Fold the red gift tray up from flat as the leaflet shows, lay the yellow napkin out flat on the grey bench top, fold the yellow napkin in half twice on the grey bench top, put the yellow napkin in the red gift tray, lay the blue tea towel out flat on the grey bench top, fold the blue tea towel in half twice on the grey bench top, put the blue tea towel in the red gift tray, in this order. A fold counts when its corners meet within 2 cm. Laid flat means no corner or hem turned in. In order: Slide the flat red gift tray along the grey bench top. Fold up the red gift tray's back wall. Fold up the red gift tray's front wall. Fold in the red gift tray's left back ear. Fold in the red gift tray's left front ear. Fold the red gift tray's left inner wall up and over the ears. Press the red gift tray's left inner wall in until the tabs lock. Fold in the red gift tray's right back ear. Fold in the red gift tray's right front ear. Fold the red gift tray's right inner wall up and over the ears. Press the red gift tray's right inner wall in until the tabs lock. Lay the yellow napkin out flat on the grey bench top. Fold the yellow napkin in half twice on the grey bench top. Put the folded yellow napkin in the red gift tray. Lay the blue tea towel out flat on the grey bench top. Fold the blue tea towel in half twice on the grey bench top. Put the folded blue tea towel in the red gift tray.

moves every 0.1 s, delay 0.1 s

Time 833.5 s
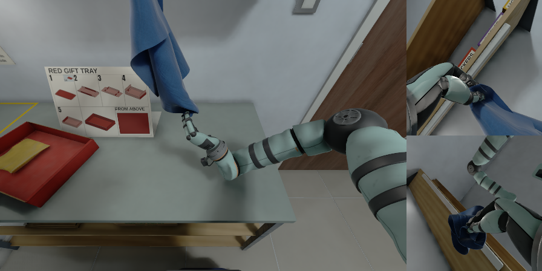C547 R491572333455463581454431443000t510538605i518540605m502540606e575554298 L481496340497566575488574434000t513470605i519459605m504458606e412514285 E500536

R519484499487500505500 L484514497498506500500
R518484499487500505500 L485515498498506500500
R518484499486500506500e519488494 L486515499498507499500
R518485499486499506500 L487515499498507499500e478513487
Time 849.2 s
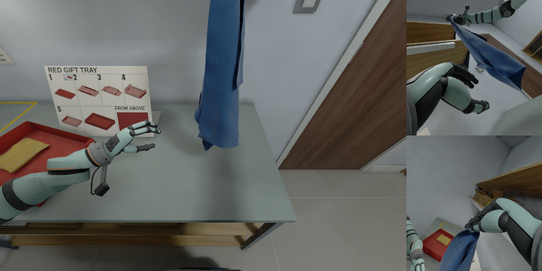C547 R513480325437575481422441523000t508540604i518538604m501543608e582515289 L469581319572550548458586473040t513487604i518434605m503435605e375578243 E500536

hold
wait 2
L502498500497501499500t500495500i500505500m500505500
L503498501494502498500t500494500i500504500m500502500
L504498502490503496500t500498500i500502500
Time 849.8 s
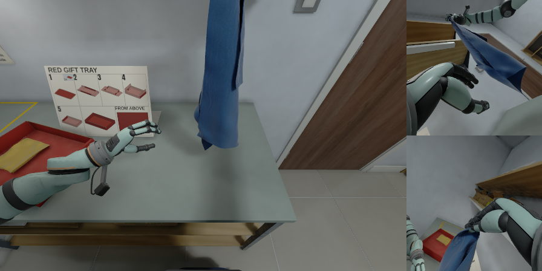C547 R513480325437575481422441523000t508540604i518538604m501543608e582515289 L470581319573551546458586472038t513486605i518435605m503435605e375578243 E500536

L506499504487504495500t500496500i500503500m500501500
L507499504486504494500t501489498i500508499m500505499
L506499504486504494500t500497500i500502500m500501500
L506499504486504495500t500502500i500499500m500501500
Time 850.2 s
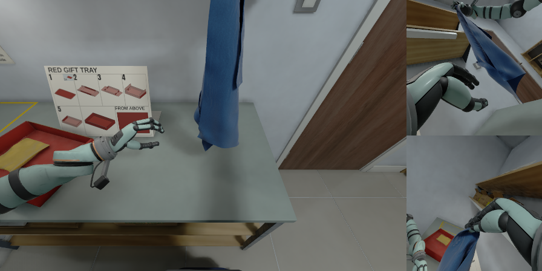C547 R513480325437575481422441523000t508540604i518538604m501543608e582515289 L472581321580552531463582457024t513478604i518442605m503440605e375572250 E500536

L506499504486504495500
L506499504486504494500
L506499505486504494500
L507499505486504494500
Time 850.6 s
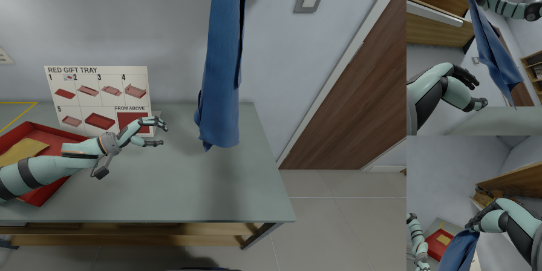C547 R513480325437575481422441523000t508540604i518538604m501543608e582515289 L475581323586550514467574442030t513482604i518440605m503439605e377567256 E500536

L506499504486504495500
L506500504486504495500
L507500504486504494500
L507500504486504494500
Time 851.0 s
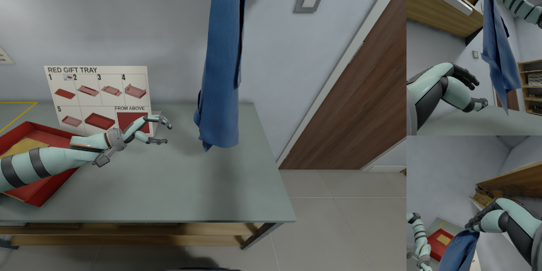C547 R513480325437575481422441523000t508540604i518538604m501543608e582515289 L477581325590544500468564430030t513482604i518440605m503439605e378563261 E500536

L506499504486504495500
L507500504486505495500
L507500504487504494500
L507500504486504494500
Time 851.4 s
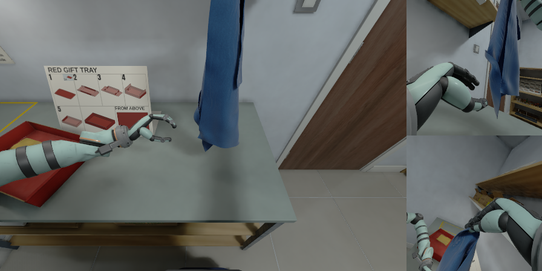C547 R513480325437575481422441523000t508540604i518538604m501543608e582515289 L480582327593533483468549419030t513482604i518440605m503439605e382560268 E500536

L506500503486504495500
L507500503486504495500
L507500504486504494500
L507500504486504494500
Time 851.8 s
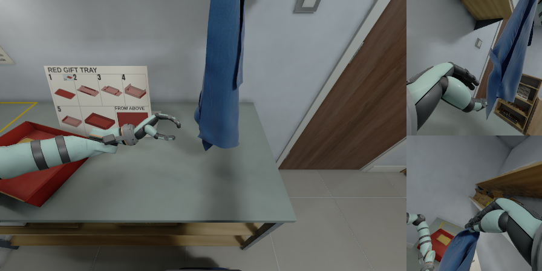C547 R513480325437575481422441523000t508540604i518538604m501543608e582515289 L482582329594522473467535412030t513482604i518440605m503439605e385559271 E500536

L507500504486504494500
L507501504486504495500
L507501503486504495500
L508501502487504494500
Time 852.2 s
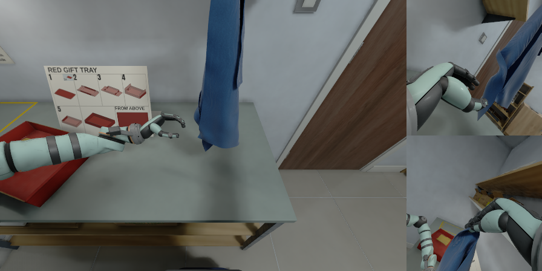C547 R513480325437575481422441523000t508540604i518538604m501543608e582515289 L486582331593504463462516409030t513482604i518440605m503439605e390559277 E500536

L509500502487504494500
L513500499489503496500
L516499495493502498500
L516497493497500499500
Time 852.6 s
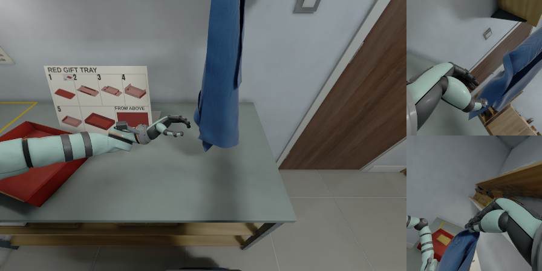C547 R513480325437575481422441523000t508540604i518538604m501543608e582515289 L490582331590490458458503409030t513482604i518440605m503439605e394561281 E500536

L514496493
L509497495500500500500
hold
hold
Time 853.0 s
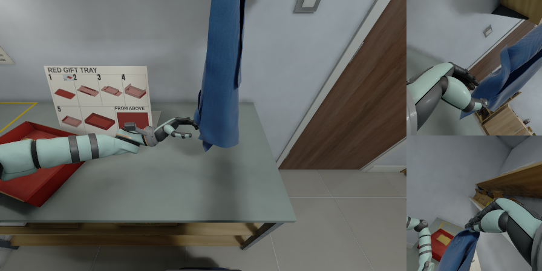C547 R513480325437575481422441523000t508540604i518538604m501543608e582515289 L495582330590489458458501409030t513482604i518440605m503439605e395562281 E500536

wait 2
L500498498
hold
L502499498
L504499497
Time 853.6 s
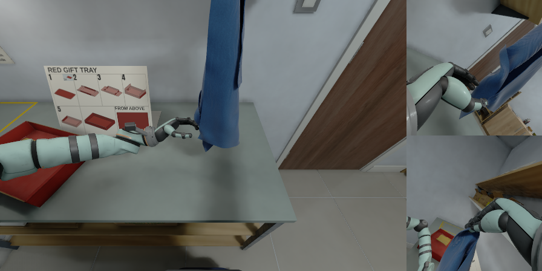C547 R513480325437575481422441523000t508540604i518538604m501543608e582515289 L495582330590489458458501409030t513482604i518440605m503439605e395562281 E500536

L507498495
L509497494
L510497494
L510498494
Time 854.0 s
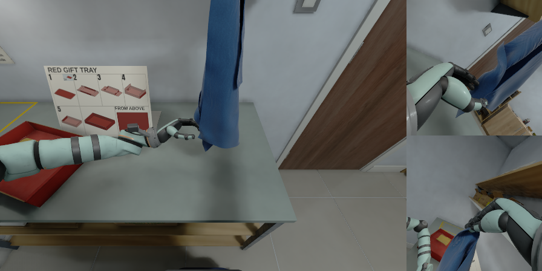C547 R513480325437575481422441523000t508540604i518538604m501543608e582515289 L497582328590489458458501409030t513482604i518440605m503439605e396563281 E500536

L510498493
L510497494
L508498495
L505498495
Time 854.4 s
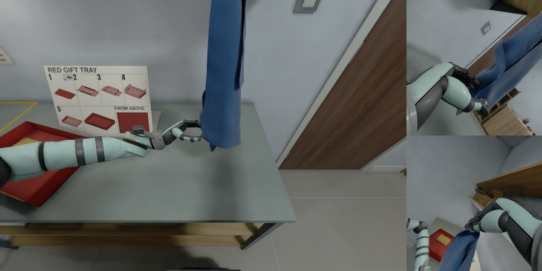C547 R513480325437575481422441523000t508540604i518538604m501543608e582515289 L502581326590489458458501409030t513482604i518440605m503439605e397565282 E500536

L503498497
hold
hold
hold
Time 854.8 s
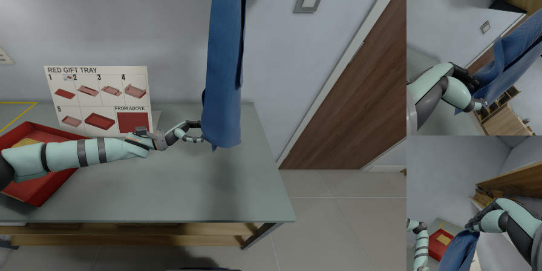C547 R513480325437575481422441523000t508540604i518538604m501543608e582515289 L503581325590489458458501409030t513482604i518440605m503439605e397565282 E500536

hold
hold
hold
hold
L503498497t500495500i500505500m500504500
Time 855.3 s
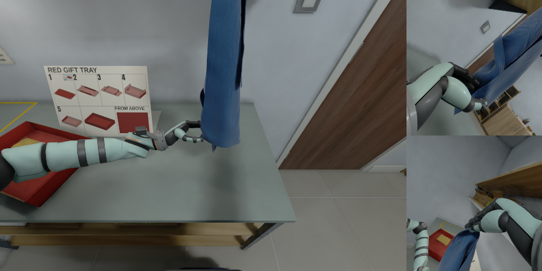C547 R513480325437575481422441523000t508540604i518538604m501543608e582515289 L503581325590489458458501409030t513482604i518440605m503439605e397565282 E500536

L505498496
Li500505500m500505500
Lt500496500i500505500m500505500
Lt500496500i500505500m500505500
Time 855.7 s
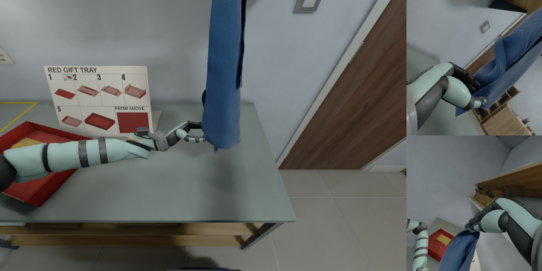C547 R513480325437575481422441523000t508540604i518538604m501543608e582515289 L504581324590489458458501409021t513477604i518445605m503444605e398566282 E500536

Li500505500m500505500
Lt500496500i500505500m500505500
Lt500496500i500505500m500505500
Lt500496500i500506500m500505500
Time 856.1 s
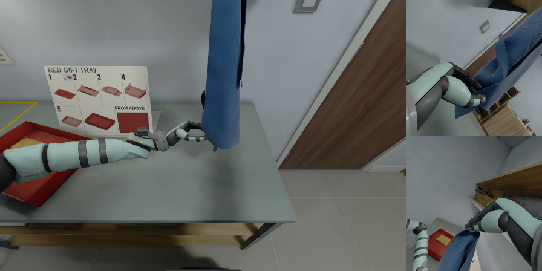C547 R513480325437575481422441523000t508540604i518538604m501543608e582515289 L504581324590489458458501409009t513473604i518451606m503451605e398566282 E500536

Lt500496500i500506500m500505500
Lt500496500i500506499m500505500
Lt499496500i500506499m500505500
Lt499495500i500505499m500505500
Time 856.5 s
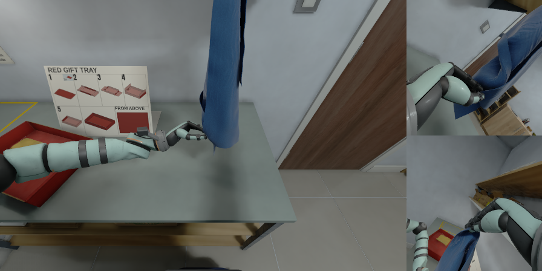C547 R513480325437575481422441523000t508540604i518538604m501543608e582515289 L504581324590489458458501409000t513469605i518457606m503456606e398566282 E500536

Lt499494500i500505499m500506500
Lt500493499
Lt500491497i499506498m501504498
Lt501482493i498511495m501507496
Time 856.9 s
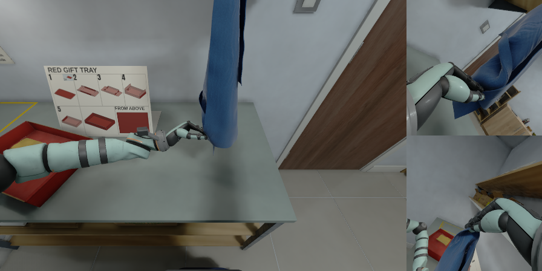C547 R513480325437575481422441523000t508540604i518538604m501543608e582515289 L504581324590489458458501409000t513469606i518459605m503459607e398566282 E500536

Lt502475490i498515493m501509495
Lt503474489i498516492
L501498499
hold
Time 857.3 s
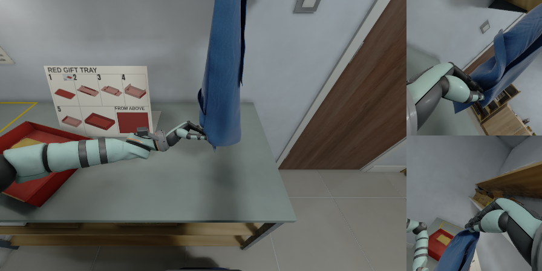C547 R513480325437575481422441523000t508540604i518538604m501543608e582515289 L504581324590489458458501409000t511463604i518463604m502462605e398566282 E500536

Lt504480491
hold
Li497510495
hold
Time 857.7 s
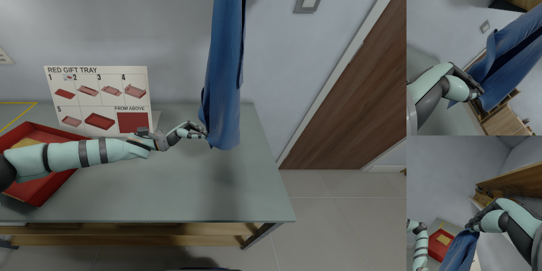C547 R513480325437575481422441523000t508540604i518538604m501543608e582515289 L505581324590489458458501409000t511461603i518463603m502462605e398566282 E500536

Li497511494
hold
hold
hold
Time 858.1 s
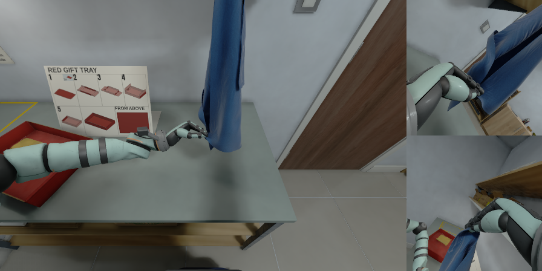C547 R513480325437575481422441523000t508540604i518538604m501543608e582515289 L504581324590489458458501409000t511460603i518463604m502462605e398566282 E500536

hold
hold
hold
hold
